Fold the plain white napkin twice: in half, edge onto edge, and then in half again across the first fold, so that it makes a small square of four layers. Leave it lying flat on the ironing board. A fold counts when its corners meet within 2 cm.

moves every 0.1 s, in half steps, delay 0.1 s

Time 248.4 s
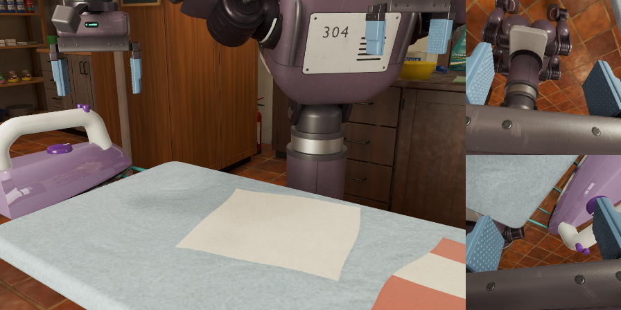C518 R453525406500600501401500483094e429440479 L570512417500600500401500483094e657476416

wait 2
R504504499500496500500
R514510497501490499500
R523518497503484497500e482528482
R530522496504480496500e475540477
R538526493504474496500e474548469
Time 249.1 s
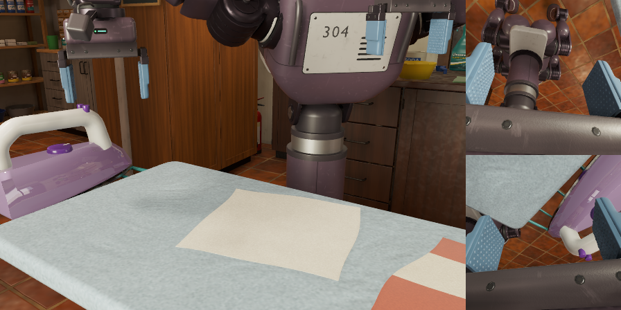C518 R457528405501600502403502475094e427443477 L571512417500600500401500483094e657476416

R547528490504468496500e476552459
R555528487503464497500e477558452
R559526486501462499500e480562446
R565524486500460497500e486564441
R569522484500458497500
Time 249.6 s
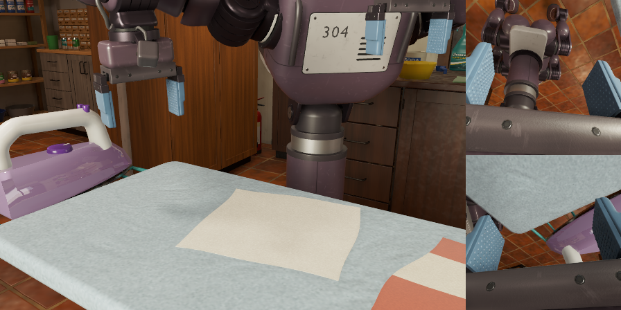C518 R471535402503600506417506445094e421458466 L570512417500600500401500483094e657476416

R571518486497458500500
R568512489496460501500
R565508489494462500500e511546441
R562506489494466500500
R555502490494470500500
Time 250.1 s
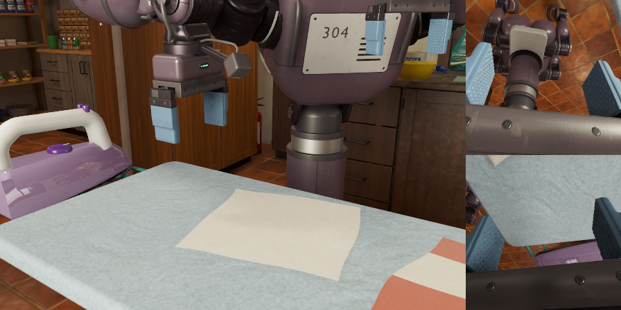C518 R490539398501600504443504418094e421474449 L570512417500600500401500483094e657476416

R542500494496476501500
R531500497496482501500
R523500497497488500500
R511500497
hold
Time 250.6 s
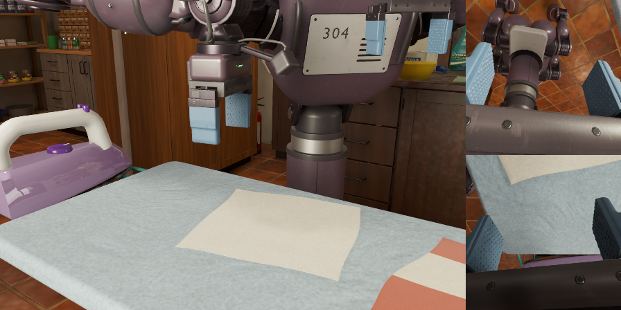C518 R499539397500600500459500409094e424482439 L571512417500600500401500483094e657477416

hold
hold
hold
R517508500499500501474
R535518499
R559534494500498500500e532544442
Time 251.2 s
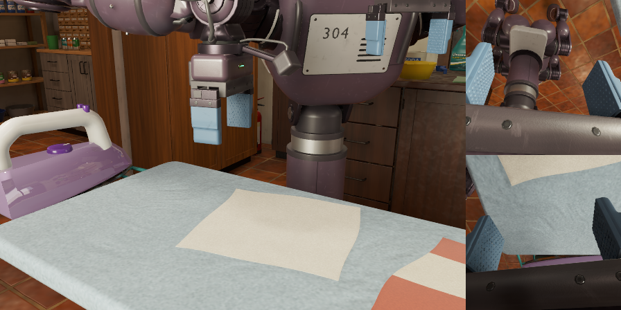C518 R501540397500600500459500409094e425483437 L570512417500600500401500483094e657477416

R576548491499498499500
R582558494497498500500
R576564494
R557564494
R537560497499498501500
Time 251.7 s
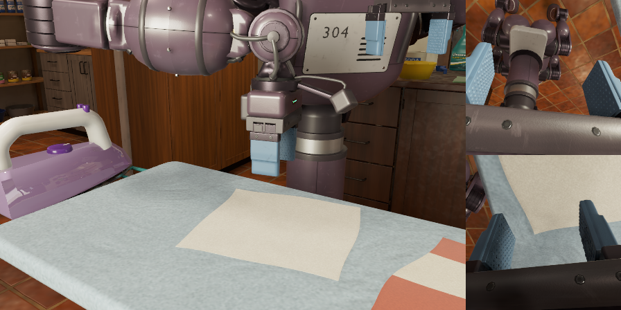C518 R520553395500600499460499408068e437499419 L570512417500600500401500483094e657476416

R517544500
R506528500
R500514500
hold
R500500500
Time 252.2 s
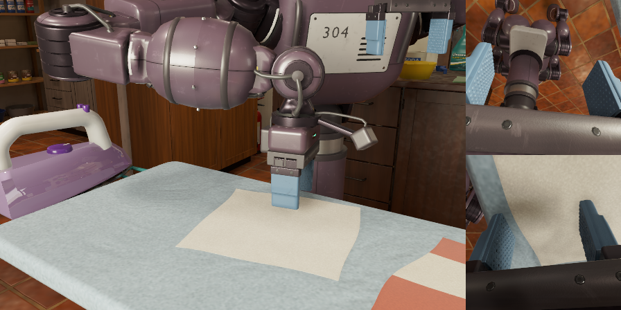C518 R525564394499600498461498408068e442508415 L570512417500600500401500483094e657476416

hold
R500502500
R501508499499500499500
R501514499
R500514500501502499500
R500510500
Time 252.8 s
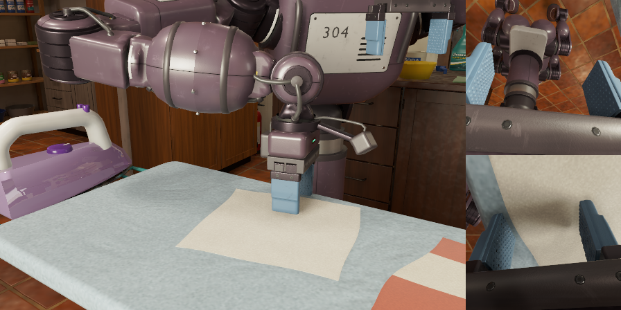C518 R525566394500600498461498408068e441508416 L570512417500600500401500483094e657476416

R500508500500500500500
hold
hold
hold
R500506500501500499500
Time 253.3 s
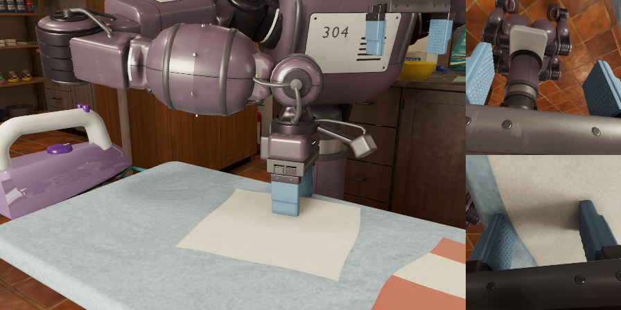C518 R525566394500600499461499408068e442509416 L570512417500600500401500483094e657476416

hold
hold
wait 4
R500506500500500500500
hold
hold
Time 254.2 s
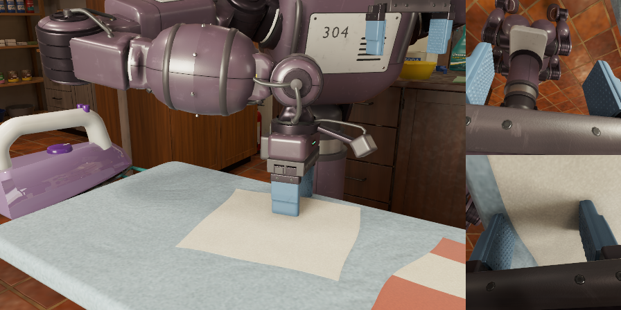C518 R525566394500600499461499408068e442509416 L570512417500600500401500483094e657476416

hold
R499506499499500499491
R499506496
R497508492499500499482
R494508489
R493506487500502500490
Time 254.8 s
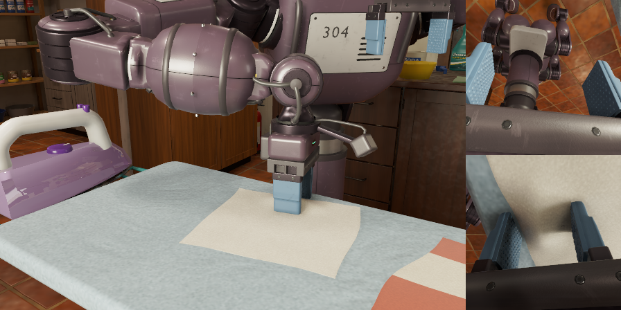C518 R525566394500600499461499408051e441509416 L571512417500600500401500483094e657476416

R494506486
R494506489500500500490
R493506487
R494506492499500499490
R494506489497500500500
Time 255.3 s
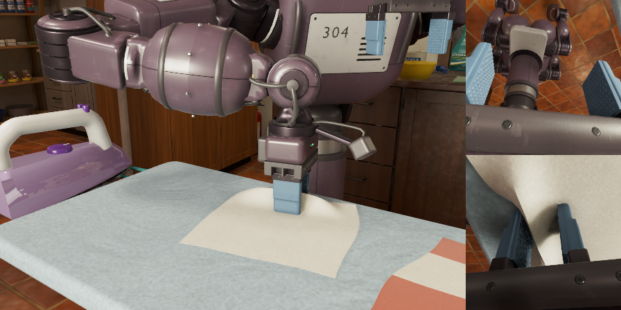C518 R524566391500600498460498408030e441508416 L571512417500600500401500483094e657476416

R496506490500500500490
R494506489500500500490
R496506493
R496506493
hold
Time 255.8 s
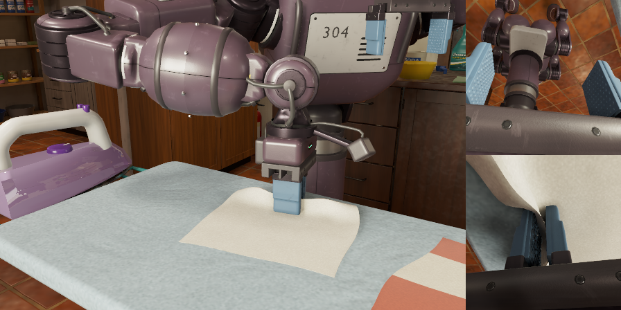C518 R523566389499600497461497408010e441508416 L571512417500600500401500483094e657476416

hold
R499506499500500500503
hold
hold
hold
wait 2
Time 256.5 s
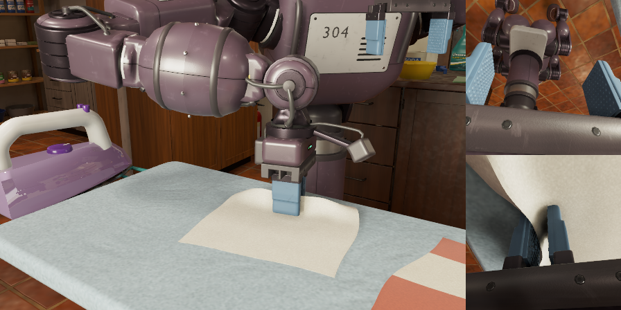C518 R522566388499600497461497408013e441508416 L570512417500600500401500483094e657476416

hold
R499502499500500500496
hold
R499502499499500499500
R499500499
R499498499
R500494497503500500497
R497478494511500497500
R493462490518500493500
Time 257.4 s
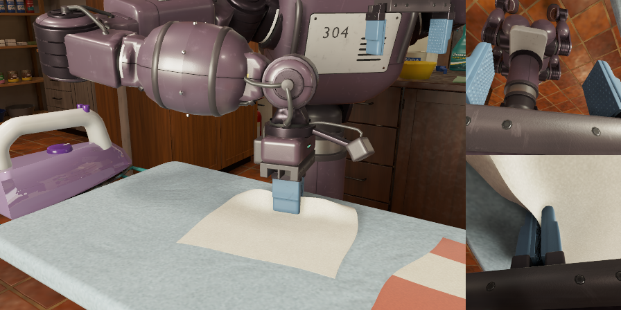C518 R522565388500600498461498408002e441508416 L570512417500600500401500483094e657476416

R491458486524500490500
R491460483528500489500
R490466476530500487500
R486472469530500487500
R486482466530500487500
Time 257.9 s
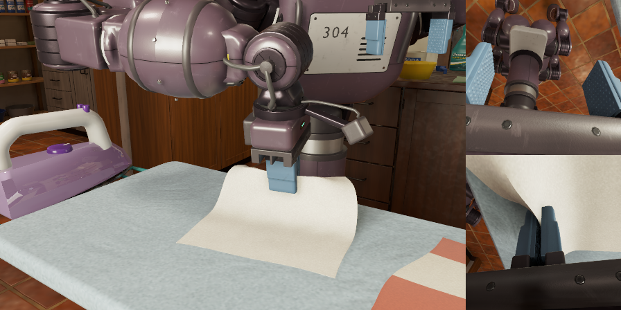C518 R520555383509598520461522410002e440504416 L571512417500600500401500483094e657476416

R486490466525498489500
R491496477514498494500
R499500493504500499500
hold
hold
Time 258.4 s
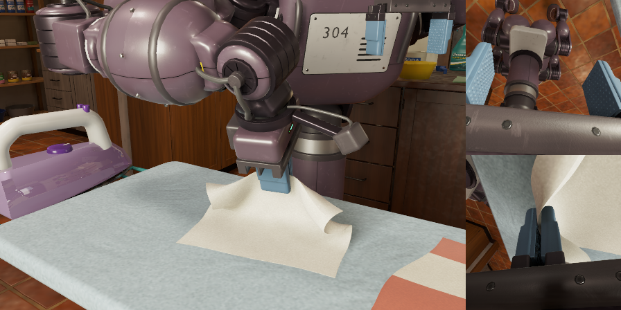C518 R517552377516591537464541416002e442505414 L570512417500600500401500483094e657476416

hold
hold
hold
R499502499
R499502499
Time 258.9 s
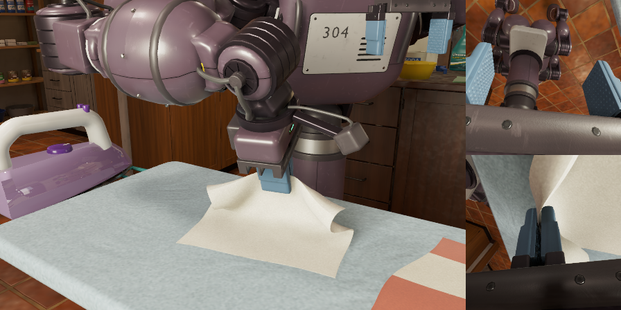C518 R517552377516591537464540416002e442505414 L570512417500600500401500483094e657476416

hold
hold
hold
hold
hold
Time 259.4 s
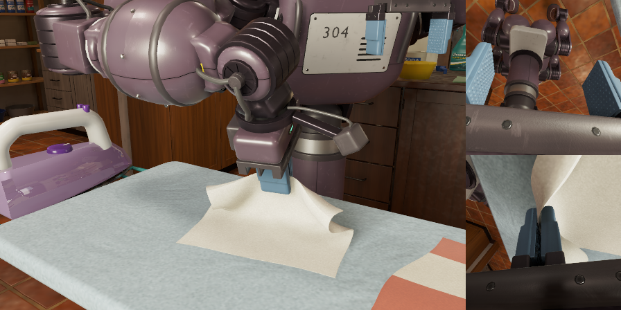C518 R517552377516591537464540416002e442505414 L570512417500600500401500483094e657476416

hold
hold
hold
hold
hold
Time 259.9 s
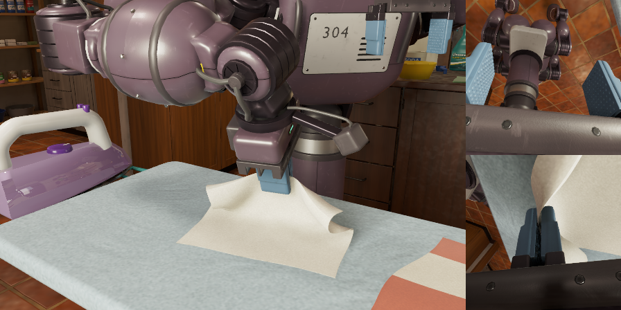C518 R517552377516591537464540416002e442505414 L570512417500600500401500483094e657476416

hold
hold
hold
R491500489511500497500
R484502476521500493500
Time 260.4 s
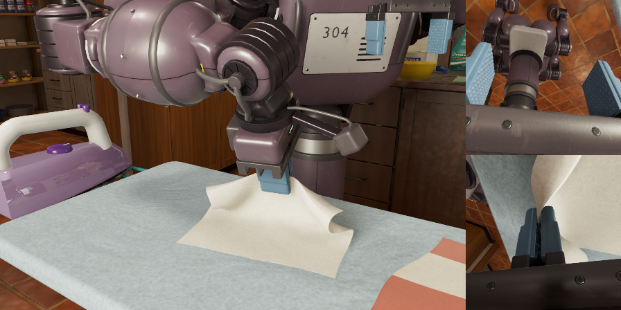C518 R517552377516591537464540416002e442505414 L570512417500600500401500483094e657476416

R483510472520498491500
R484518473513498496500
R487524479
R490526484500500500500
R494530489496500501500
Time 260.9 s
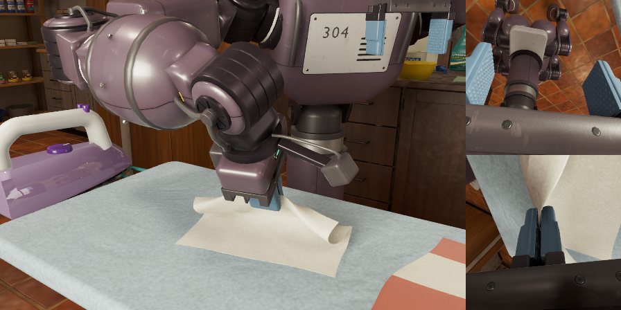C518 R513556370520585549467553422002e446509412 L570512417500600500401500483094e657476416

R496528490493500501500
R497516494
R499504499
R500500500499500501500
hold
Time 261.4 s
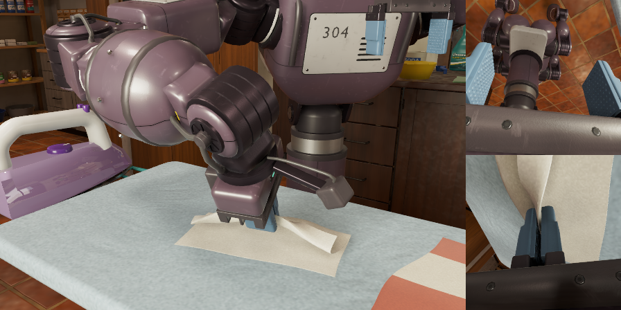C518 R512561368520586546467550420002e446511412 L570512417500600500401500483094e657476416

hold
hold
hold
R500500500500500500510
hold
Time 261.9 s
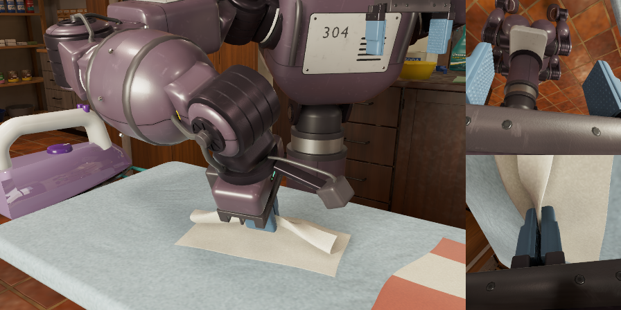C518 R512561368519587546467550420002e446511412 L570512417500600500401500483094e657476416

hold
hold
hold
hold
R497498497500500500516
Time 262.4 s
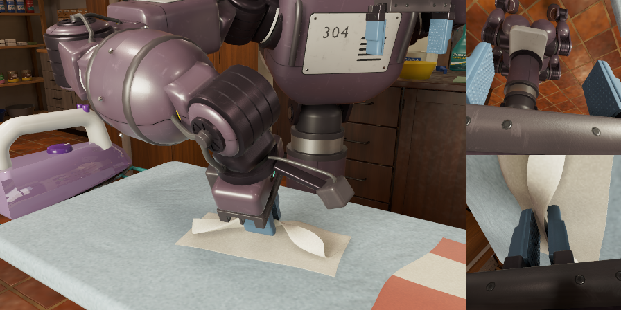C518 R512561368519587546467550420012e446511412 L570512417500600500401500483094e657476416

R496494493
R496486487500500500504
R496478487
R494470486e503480494
R493464482
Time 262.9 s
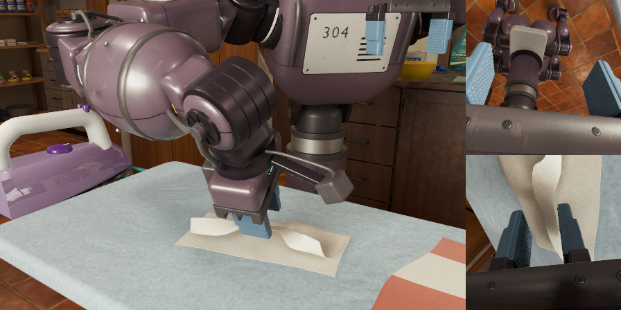C518 R511558366519587546467550420031e447510411 L570512417500600500401500483094e657476416

R489458489492500503538
R486458506477500509500
R479464521466500514500
R473478535462500516500
R469494542462500516500
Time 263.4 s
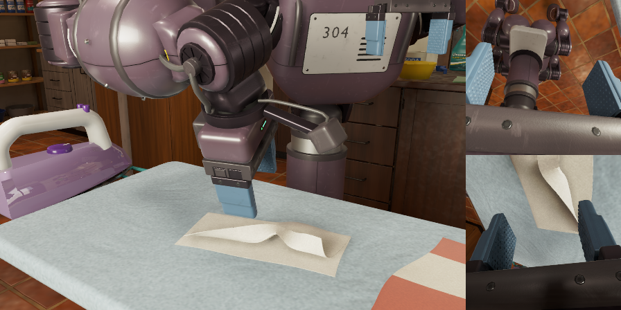C518 R507548366513594532464535413069e442501414 L570512417500600500401500483094e657476416

R466502542463500514500
R470506538469500514500
R479504527477500511500
R487504516487500504500
R494502506496500501500
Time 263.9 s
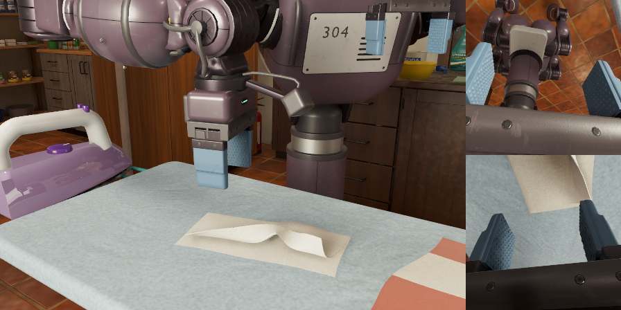C518 R500548376500600502462502408069e430493427 L570512417500600500401500483094e657476416

hold
R501500499500500500500
R500500500
hold
R506502500500504500460
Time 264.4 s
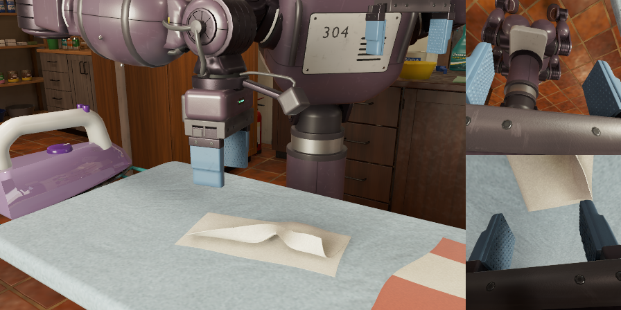C518 R499548377500600500462500408069e429492428 L570512417500600500401500483094e657476416

R517504500500514500460
R531510500500528500460
R547516499500540500500
R557522500501548499460e531526463
R557528500501552499460
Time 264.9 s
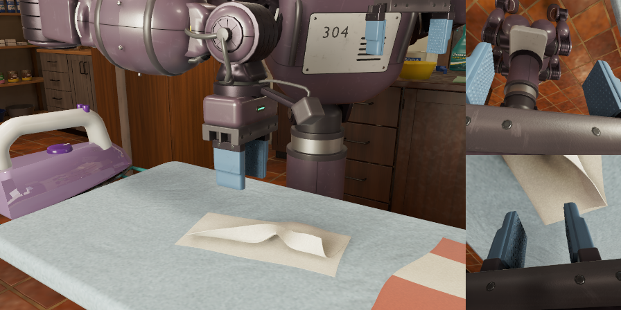C518 R507551377500600500440500420034e433496424 L570512417500600500401500483094e657476416

R551534500500554500500
R544542501500554500500
R531544500499546499500
R517538500499536499500
R507528496500522500500
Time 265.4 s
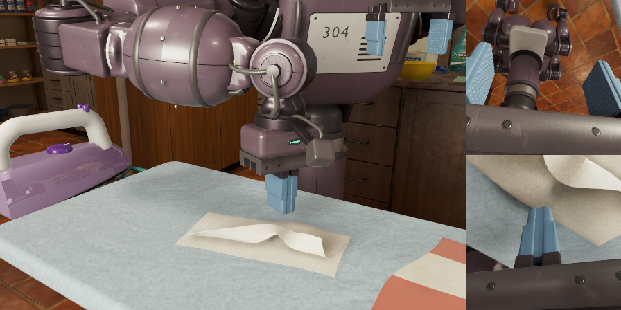C518 R519561377500600500411500455000e441505416 L571512417500600500401500483094e657476416

R506518489
R508512477501502499500
R511506463
R514502452
R515500445
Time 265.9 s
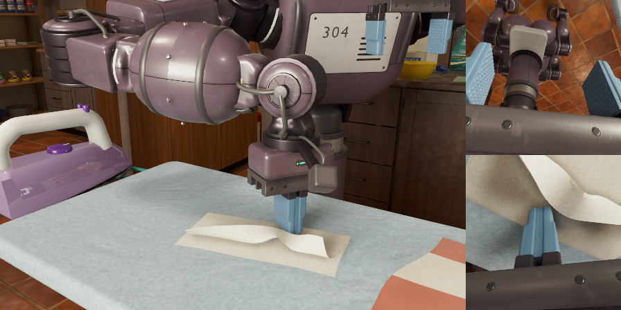C518 R521565370500600501408500462000e445510413 L570512417500600500401500483094e657476416

R517500443
R517498443
R515498448
R514498449e534496477
R513488456
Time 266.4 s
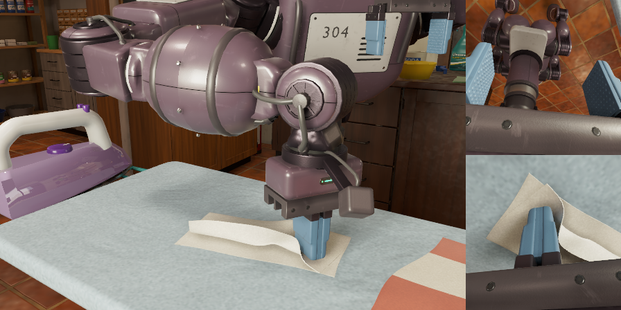C518 R525565355500600501408500462000e454512406 L570512417500600500401500483094e657476416

R510474465
R504462482
R499448499
R487450521499514501540
R470462544500538500540
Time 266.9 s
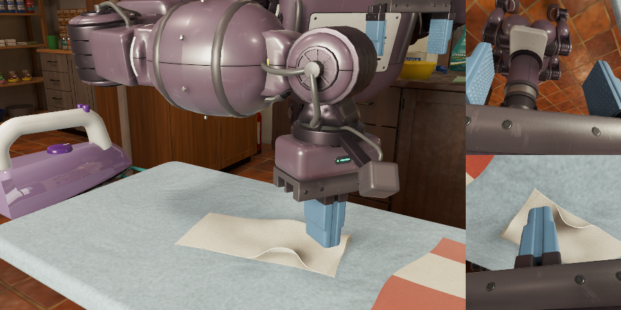C518 R526555350500600500407500463000e458508403 L570512417500600500401500483094e657476416

R458476557500554500540
R453482561500558500540
R455486562501558499540
R455492562501560499540e442476547
R453500564501560499527e446474548
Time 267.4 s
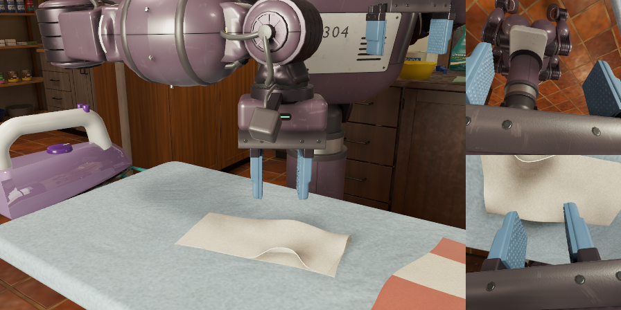C518 R515549366500600500401500512048e444503412 L571512417500600500401500483094e657476416

R453506564500560500500e446476551
R460508554500550500500e458480545
R472508537501536499500
R484506521501520499500
R494504508501508501500
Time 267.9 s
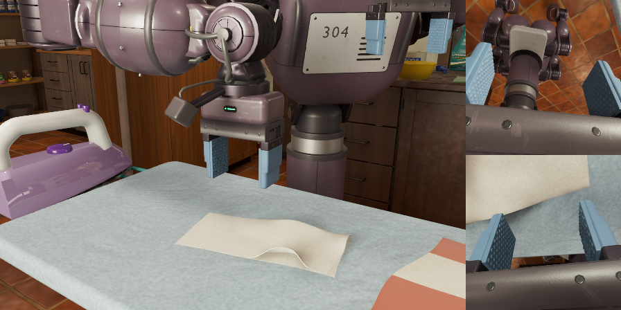C518 R505550379500600499416501554068e432497425 L570512417500600500401500483094e657476416

hold
hold
R499500501
hold
R499502499
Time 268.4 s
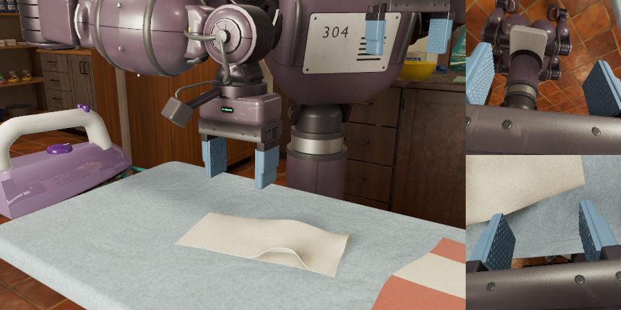C518 R505551380500600500417500556068e431497425 L570512417500600500401500483094e657476416

R490504490501496499500
R479510482500490497500
R463524472497484497500
R455536463497480497500
R463544469499482499500
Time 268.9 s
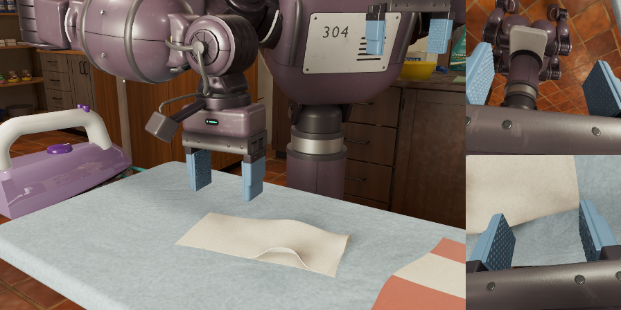C518 R499554375502600499412502548068e430497427 L571512417500600500401500483094e657476416

R477546480499484499500
R489536492499488499500
R496522496499492499500
R500510500
hold
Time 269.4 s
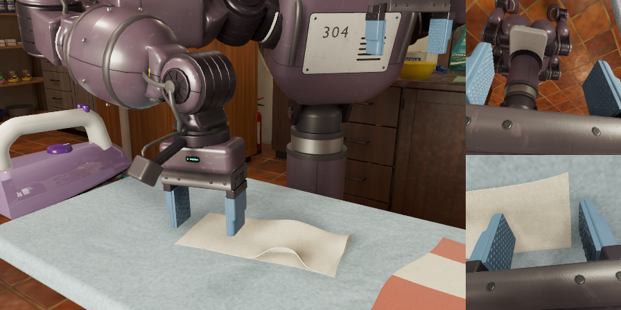C518 R494564371503600499407503538068e429500428 L570512417500600500401500483094e657476416

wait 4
R500498500
hold
hold
hold
R501506499
R503514500
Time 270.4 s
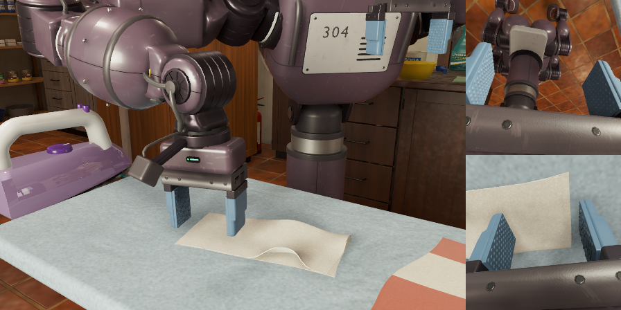C518 R494563371503600499407503538068e429500429 L570512417500600500401500483094e657476416

R501518501
R500514500
R500508500
R500510500
hold
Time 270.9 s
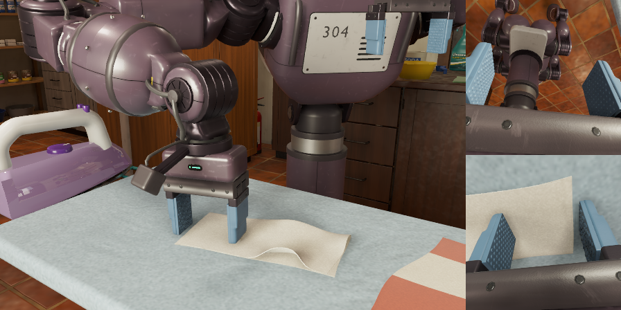C518 R495566372503600499407503538068e430502428 L571512417500600500401500483094e657476416

hold
hold
hold
R500508500500500500500
hold
R500508500500500500500
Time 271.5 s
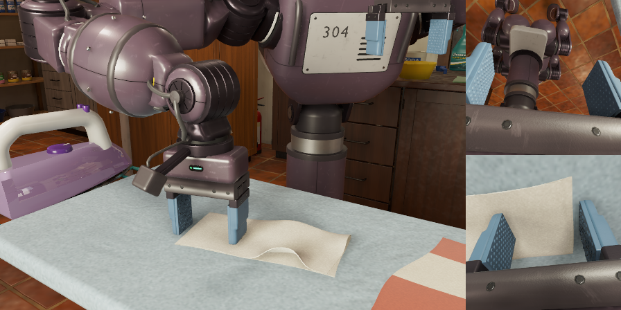C518 R495566371502600500407502538068e430502428 L571512417500600500401500483094e657476416

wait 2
R500508500500500500493
hold
R500508500500498500487
R503508500
R504508499499500499493
R507508499
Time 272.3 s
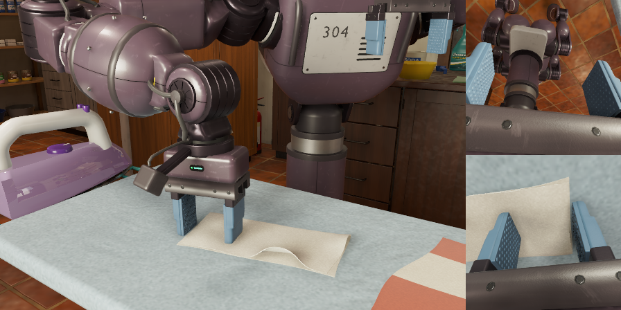C518 R495566371502600499407502537055e430502427 L571512417500600500401500483094e657476416

R507510499501500499495
R510510496
R508510497
R499502499500500500500
hold
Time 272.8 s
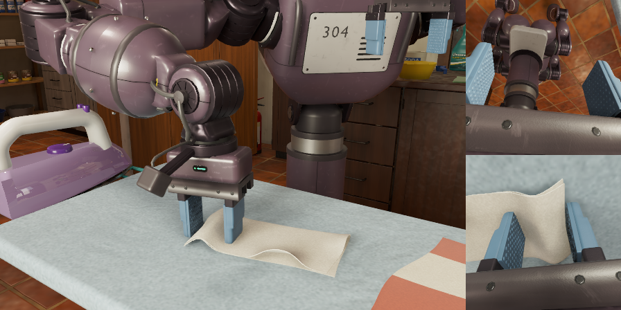C518 R496566371502600499407502537046e431503427 L570512417500600500401500483094e657476416

hold
hold
hold
hold
R501504501
R501508501500500497500
